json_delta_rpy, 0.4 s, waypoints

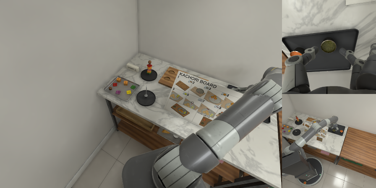R 329 -727 72, 6 -10 -99, 84 55 0, 68, tips 0 -46 176, 30 124 157, 0 45 178, -30 125 157. Base. Camera 14 135 828, 61 -18 -77, -28 -96 0

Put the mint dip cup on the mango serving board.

{"arm": {"position": {"x": 0.2, "y": -0.2, "z": -30.2}, "rotation": {"roll": -0.1, "pitch": -0.1, "yaw": 0.0}, "thumb": {"thumb_x": 0.0, "thumb_y": -0.3, "thumb_z": -0.1}, "index": {"index_x": 0.0, "index_y": -0.3, "index_z": 0.6}, "middle": {"middle_x": 0.0, "middle_y": 0.4, "middle_z": 0.0}, "ring": {"ring_x": 0.0, "ring_y": -0.6, "ring_z": -0.1}}, "base": {"forward": 0.2, "left": 0.0, "turn_left": 0.0}}
